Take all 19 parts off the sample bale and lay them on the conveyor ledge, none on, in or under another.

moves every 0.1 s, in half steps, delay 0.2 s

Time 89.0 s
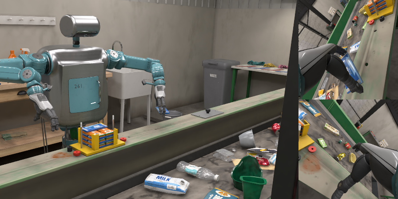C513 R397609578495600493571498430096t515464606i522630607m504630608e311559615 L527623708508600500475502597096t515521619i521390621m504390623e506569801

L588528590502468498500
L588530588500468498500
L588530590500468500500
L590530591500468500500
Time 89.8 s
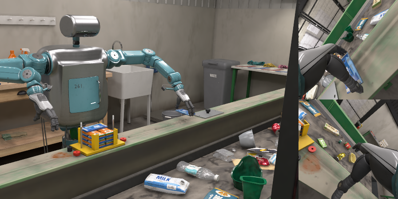C513 R397609578495600493571498430096t515464606i522630607m504630608e311559615 L563635744507600504437502577096t515521619i521390621m504390623e500559809

L547538551500488498500
L530536532
L519528520
L511518511502500500500
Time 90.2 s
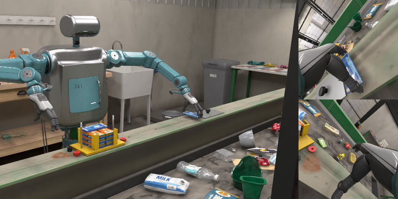C513 R397609578495600493571498430096t515464606i522630607m504630608e311559615 L574643755507600504429502570096t515521619i521390621m504390623e501563808

hold
L502502502
hold
hold
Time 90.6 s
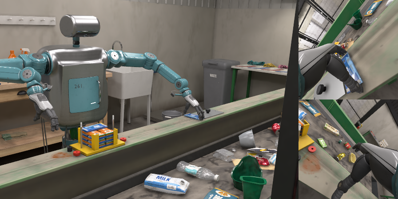C513 R397609578495600493571498430096t515464606i522630607m504630608e311559615 L575645756507600505429502571096t515521619i521390621m504390623e502565807

hold
Lt500498500i500502501m500502500
L498498498t500499500i500500501m501500500
Lt500501499i500499499m500499499
L500496500498500500500t500502499i500499499m500498499
Lt499503498i500498498m500498498
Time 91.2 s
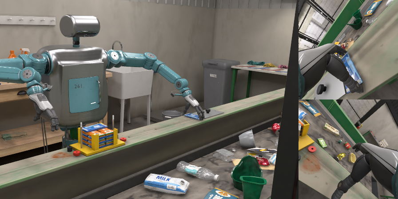C513 R397609578495600493571498430096t515464606i522630607m504630608e311559615 L575645756507600505429502571096t515521618i521388621m505389623e502565807

L500496500t498503498i500497498m500497498
L500490500t499505496i500494495m500492495
L498482500t501503498i500494496
L489470493
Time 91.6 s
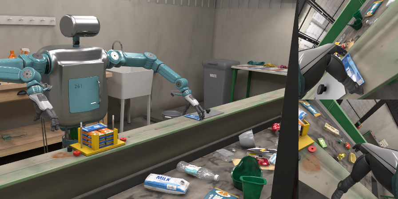C513 R397609578495600493571498430096t515464606i522630607m504630608e311559615 L575644756507600504429502570096t514525616i521386619m505387621e501564807

L478458483500502500500
L461452463500508500500
L442456441500516500500
L425462421500526500500
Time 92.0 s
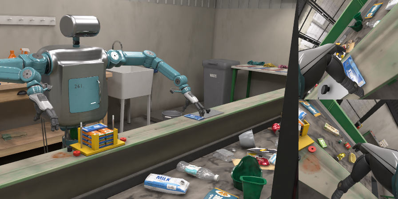C513 R397609578495600493571498430096t515464606i522630607m504630608e311559615 L570636753508600504431502572096t515527614i521381616m504380617e499559810

L416468410500532502500
L410472407500534502500
L405472405500534500500
L405472405500532500500
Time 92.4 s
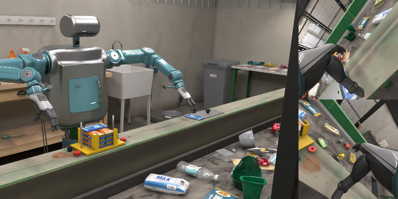C513 R397609578495600493571498430096t515464606i522630607m504630608e311559615 L555629737508600503445502583096t515527614i521381616m504380617e499557810

L409472405500532502500
L409472403498534502500
L407470401498534502500e531542458
L407472405500534502500
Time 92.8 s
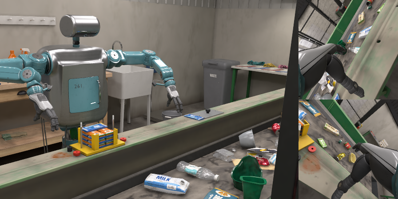C513 R397609578495600493571498430096t515464606i522630607m504630608e311559615 L533622715509600501469502595096t515527614i521381616m504380617e503564806

L410474407500534500500
L408476407500534500500
L407470405498534500500
L410468407498534500500
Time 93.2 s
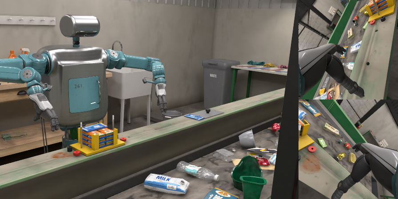C513 R397609578495600493571498430096t515464606i522630607m504630608e311559615 L513617695509600499493502600096t515527614i521381616m504380617e510574791

L410472409500532502500
L412474406500532502500
L411474404500534500500
L409474405500534500500e500502371
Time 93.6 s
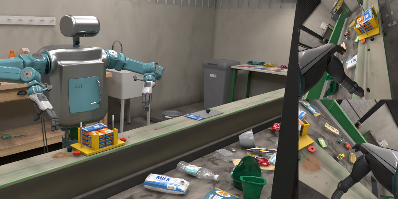C513 R397609578495600493571498430096t515464606i522630607m504630608e311559615 L497611678508600497515502599096t515527614i521381616m504380617e515581767

L408474407498534500500
L404482407498532500500
L398492410498532500500
L394498413500534500500
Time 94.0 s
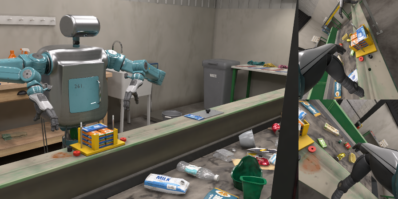C513 R397609578495600493571498430096t515464606i522630607m504630608e311559615 L474605656507600495541502591096t515527614i521381616m504380617e512582739

L396500412498534500500
L398504412498532500500
L405510415498530500500
L427532437498522502500
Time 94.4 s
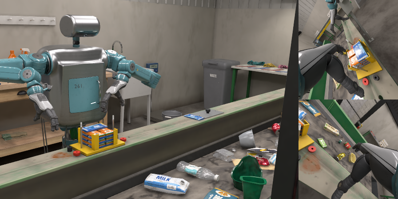C513 R397609577495600493571498430096t515464606i522630607m504630608e311559615 L455605639506600494560501580096t515527614i521381616m504380617e501581715

L455556465498512502500
L480572488498506500500
L492574501
L497564504
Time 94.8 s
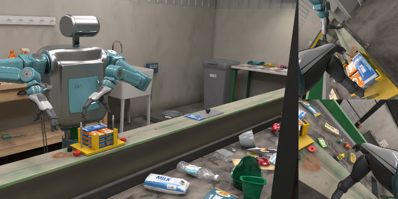C513 R397609577495600493571498430096t515464606i522630607m504630608e311559615 L441613628504600494570501571096t515527614i521381616m504380617e491584707

L499548504
L500526502
hold
hold
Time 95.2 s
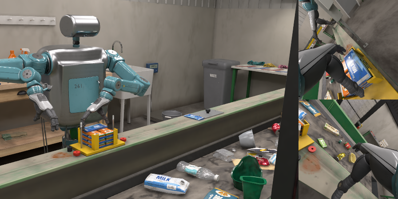C513 R397609578495600493571498430096t515464606i522630607m504630608e311559615 L440626629505600493571502570096t515527614i521381616m504380617e490590709

hold
Lt500496503i500505503m500505503
Lt500495503
Lt500495503i500504503m500505503
Li500503503m500504503
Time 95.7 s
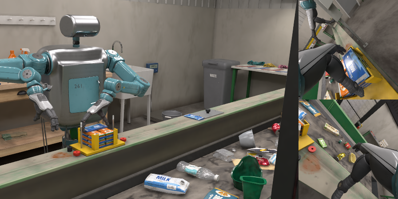C513 R397609578495600493571498430096t515464606i522630607m504630608e311559615 L441626629505600493571502571096t515524617i521385618m504384619e490590709

Lt500498501i500503502m500504503
Lt500498501i500506503m500504503
Lt500498501i500504502m500505503
Lt500502499i500501500m500505503
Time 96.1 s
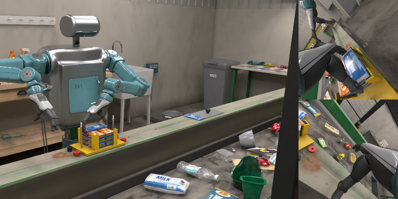C513 R397609578495600493571498430096t515464606i522630607m504630608e311559615 L440626629505600493571502571096t515522618i521387620m504388622e490590709

Lt500497501i500501501m500501500
Lt500493502i500504501m500501499
Lt500491503
Li500506502m500503500
Lt499495502i500507503m500505502
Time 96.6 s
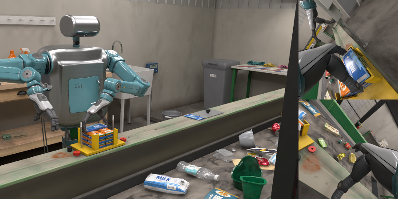C513 R397609578495600493571498430096t515464606i522630607m504630608e311559615 L441626629504600493571502571096t516518619i521387620m505388622e490590709

Lt499497501
Lm500505501
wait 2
R514502514t500505505i499494505m500495504 L500494500
R530506532t500510509 L500484500
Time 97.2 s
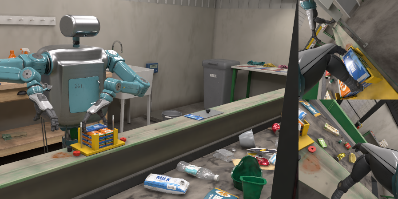C513 R397609578495600493571498430096t515464606i522630607m504630608e311559615 L440626629504600493571502571096t516519619i521388621m505389623e490590709

R549510550i500494505m500495504 L500468500e507478495
R561510565t500502502i500494504m500495504 L498452500
R572514578t500501500i500495503m500496504 L501430504500498500500
R581516586m500496504e591538456 L509416511500496500500
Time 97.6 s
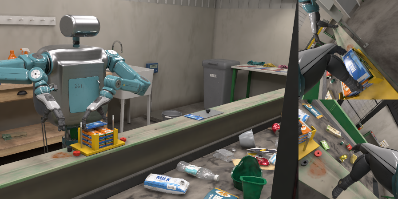C513 R406611587495600493571498430096t515472614i521623613m504624613e318563610 L440620629505600493571502571096t516519619i522388621m504389623e492586708

R590512589t500501501i500499501 L540428533500486500500
R594504589t500501501 L572454557500476500500
R594500591500500500500t500501501 L596482575500470502500
R592500589i500498501m500498500 L603500582500466502500
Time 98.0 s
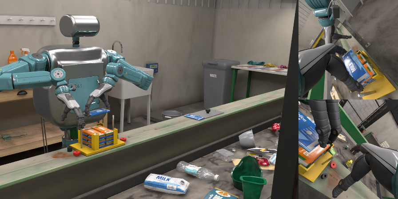C513 R424613605495600493571498430096t515472614i521620615m504621617e340571601 L448605635505600493563502577096t516519619i522388621m504389623e499580713

R578516577t500507504i500493504m500496501 L606510585502464500500
R560536563t500501500i500500501m500500499 L608512587502466500500
R533552536m500502500 L604514590502466500500
R509562511t500497498i500504498 L598518590502466500500
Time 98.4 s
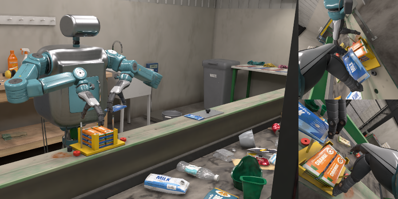C513 R442618622495600493571498429096t516476616i521617617m504619617e366579601 L473607655506600494540503592096t516519619i522388621m504389623e511583736

R498556498m500501500 L592524589502464500500e518494625
R496542497 L590530587502464500500e508488626
R498522498 L588532590500466500500
R500508498 L588532592500466500500
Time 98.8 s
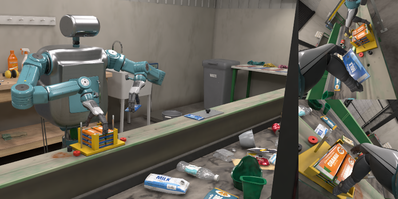C513 R442628623495600493571498430096t515474615i521620616m504620617e366584603 L491611672507600496518502598096t516519619i522388621m504389623e515582763

L588532594502466500500
L590534593502466500500
L588534594502466500500
L586536592502464500500
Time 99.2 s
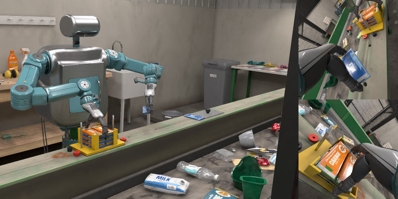C513 R442629622495600493571498430096t515474615i521620616m504620617e365584603 L510618691508600498493502600096t516519619i522388621m504389623e511577788

L588536592500464498500
L590536591500466498500
L590534593502466500500
L586534594502464500500
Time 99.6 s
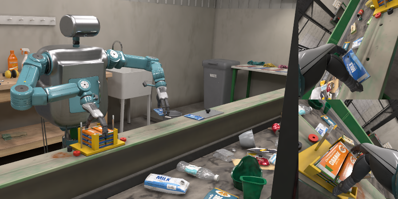C513 R442629622495600493571498430096t515474615i521620616m504620617e365584603 L528625711509600501468502595096t516519619i522388621m504389623e504566803

L586536594500464500500
L588534592500466500500
L590534589500466498500
L587534586500468498500
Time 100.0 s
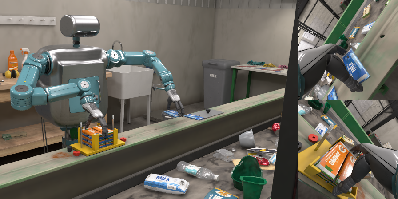C513 R442629622495600493571498430096t515474615i521620616m504620617e365584603 L547633730507600503445502583096t516519619i522388621m504389623e500559809

L574536573502474500500
L558536559502482500500
L540536541
L528530527500496498500t498497501i499506502
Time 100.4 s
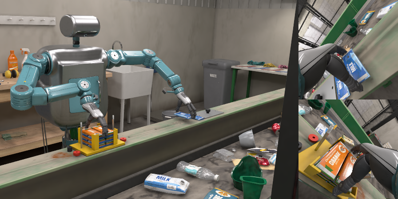C513 R442629622495600493571498430096t515474615i521620616m504620617e365584603 L563640746507600505430502571096t516519619i522388621m504389623e500561809

L516522514
L507512507
L502506504
hold
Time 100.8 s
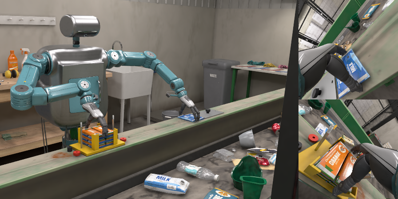C513 R442629622495600493571498430096t515474615i521620616m504620617e365584603 L567645750507600504429502570096t515519619i521389621m504389623e501563808

hold
Rt500502502i500496503m500497502 Lt500497501i500504502m500503501
R500500498t500505503i500493504m500495503 Lt500499500i500501500m500501500
Ri500493504m500495503 Lt500501500i500500499m500499500
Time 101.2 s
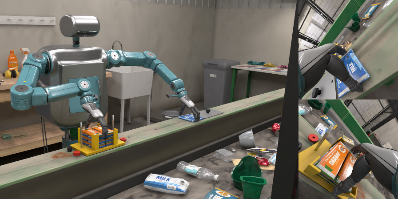C513 R442629622495600493571498430096t515474615i521620616m504620617e365584603 L567645750508600504429502570096t515519619i521389621m504389623e501563808

Ri500493504m500495503 Lt500502499i500499499m500499499
Rt500502501m500496503 Lt500502499i500498499m500498499
Rt500498500i500501500m500496503 Lt499502498i500497499m500497498
Rt500496498m500496503 Lt500505496i500494496m500493495
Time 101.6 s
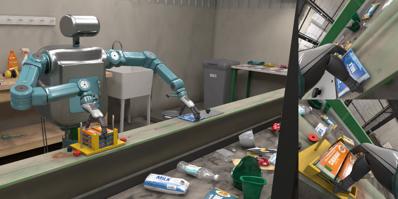C513 R442629622495600493571498430096t515478618i521613620m504613621e365584603 L567645750508600504429502570096t515522618i521386620m504387622e501563808

Rm500495503 Lt501505496m500493495
Rm500494502 Lt500503498
Rm500494502 Lt500501499
Rt500504501i500495502m500499500 Li500499499
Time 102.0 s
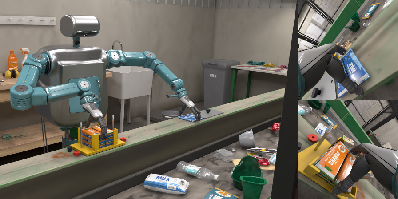C513 R442629622495600493571498430096t515474616i521614620m504609624e365584603 L567645750508600505429502570096t515525615i521381616m504380617e501563808

Rt500507503i500492503m500498500
Rt500508503m500497500
R500496500i500495502m500495501 L500494500
R502490500i500495502m500494501 L500484500
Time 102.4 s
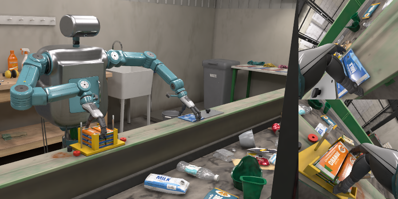C513 R442629622495600493571498430096t516478617i521610621m504609624e365584603 L567645750508600505429502570096t515526614i521380615m504380617e501563808

R502478500t499503501 L500470500
R498462500 L500460500
R498444500 L491450489
R498426500 L477442475
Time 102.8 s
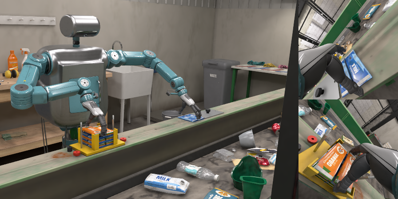C513 R442624622495600493571498430096t516479618i521610622m504609624e366582602 L567640750508600504429502570096t515526615i521380615m504380617e500560809

R489420491 L454446451
R473424475 L431456432
R452446452 L417468420
R430478428t498502501 L417474414
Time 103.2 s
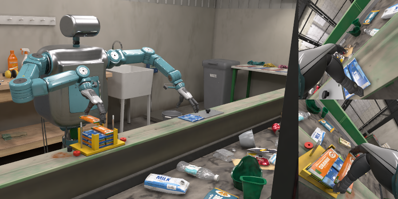C513 R440608620495600493571498430096t516479618i521610622m504609624e364574600 L558629741508600505429502570096t515526615i521380615m504380617e498556811

R417502416 L416476412
R412514412 L414476410
R415526414 L414476410
R419544414 L414478412e535560445
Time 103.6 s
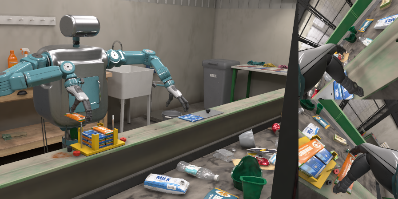C513 R423607604495600493571498430096t515478618i521609622m504608624e339569601 L540623723508600505429503570096t515526615i521380615m504380617e502562807

R425558417 L414480412500502502500e539560427
R429566420 L416478410e541560408
R430568424 L416478410e537564391
R428566424 L418476410
